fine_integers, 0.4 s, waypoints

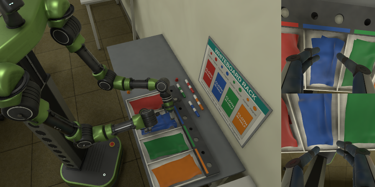R 491 24 98, -3 6 -100, 44 -90 -7, 42, tips 0 -30 145, 12 29 147, -12 29 147. L 631 128 87, 10 4 -99, 44 -90 0, 43, tips 0 31 145, 12 -29 146, -12 -29 147. Base. Camera 622 -603 1227, -14 60 -78, 99 15 -6
49117,2396,9787,-29937,-6953,228,4236,0,-3026,14526,1152,2944,14663,-1151,2897,14662,63066,12786,8658,-30362,-7038,-1629,4262,0,3064,14529,1151,-2919,14639,-1152,-2898,14661,0,0,0

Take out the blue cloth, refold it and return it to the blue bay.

49104,2418,9796,-29933,-6954,229,4262,0,-3054,14543,1152,3012,14626,-1152,2887,14668,63783,18043,7370,-27089,-8394,-272,4332,0,3128,14549,1152,-2982,14645,-1152,-2939,14673,-8,21,1
